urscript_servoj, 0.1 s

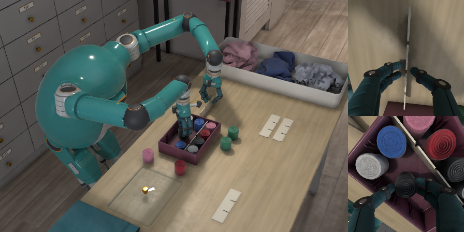R joints 121 39 -81 99 97 -85 131, 460 21 50, 2 -1 -100, 71 -71 2, 42, tips 0 -30 146, 12 29 147, -12 28 147. L joints 111 81 -83 106 -79 84 45, 490 273 45, -6 1 -100, 99 -9 -6, 17, tips 0 18 146, 12 -16 147, -12 -17 147. Torso joints 381. Base. Camera 1045 -1312 1262, -34 71 -62, 91 41 -2
servoj([2.1134, 0.6720, -1.4201, 1.7240, 1.6878, -1.4784, 2.2880]) # right
rq_move(171) # right
set_thumb([0.000, -0.030, 0.146]) # right
set_index([0.012, 0.029, 0.147]) # right
set_middle([-0.012, 0.028, 0.147]) # right
servoj([1.9387, 1.4077, -1.4464, 1.8577, -1.3747, 1.4716, 0.7811]) # left
rq_move(221) # left
set_thumb([0.000, 0.018, 0.146]) # left
set_index([0.012, -0.016, 0.147]) # left
set_middle([-0.012, -0.017, 0.147]) # left
set_torso([0.381])
set_base([0.000, 0.000, 0.0000])

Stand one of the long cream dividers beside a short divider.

rq_move(201) # right
set_thumb([0.000, -0.028, 0.145]) # right
set_index([0.012, 0.026, 0.147]) # right
set_middle([-0.012, 0.023, 0.147]) # right
servoj([1.9302, 1.4054, -1.4483, 1.8597, -1.3827, 1.4622, 0.7841]) # left
rq_move(239) # left
set_thumb([0.000, 0.013, 0.146]) # left
set_index([0.012, -0.010, 0.147]) # left
set_middle([-0.012, -0.012, 0.147]) # left
